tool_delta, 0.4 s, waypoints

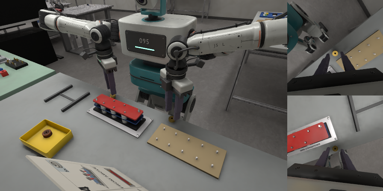R -175 442 657, 0 100 0, -47 0 88, 46. L 92 444 481, -1 100 0, 43 1 -90, 46. Base. Camera 492, -3 60 80, 100 5 0

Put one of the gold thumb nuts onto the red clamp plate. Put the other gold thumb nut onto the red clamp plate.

R500500533 L500500532 B500500500
